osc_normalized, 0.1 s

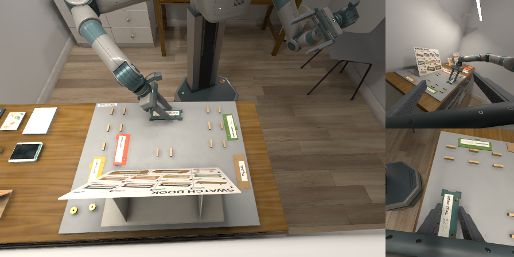R 485 -481 31, 17 45 -88, 93 -36 0, 47. L 512 99 285, 9 -99 -7, -91 -11 39, 128. Base. Camera 981 -592 722, -47 22 -86, 40 92 2

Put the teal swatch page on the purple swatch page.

[0.000, 0.000, 0.000, 0.000, 0.000, 0.000, 0.36, 0.000, 0.000, 0.000, 0.000, 0.000, 0.000, -1.00, 0.000, 0.000, 0.000]
